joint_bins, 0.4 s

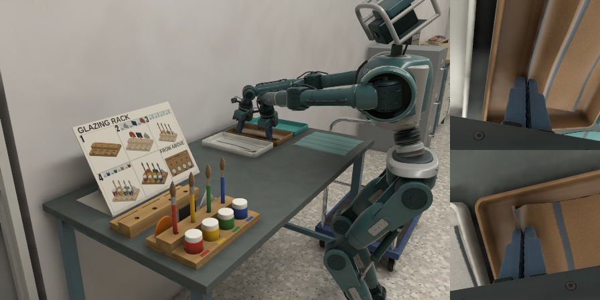R joints 78 8 -85 28 72 -68 -143, 691 -189 23, 25 -6 -97, -26 -97 0, 2. L joints 81 -12 -101 42 103 -66 -144, 522 -139 24, -4 -28 -96, -25 -93 28, 2. Torso joints 363. Base. Camera 85 1570 614, 34 -87 -35, -93 -36 -1

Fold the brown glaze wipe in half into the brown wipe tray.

128 121 129 119 128 129 125 0 128 133 129 133 127 128 128 0 128 128 128 128
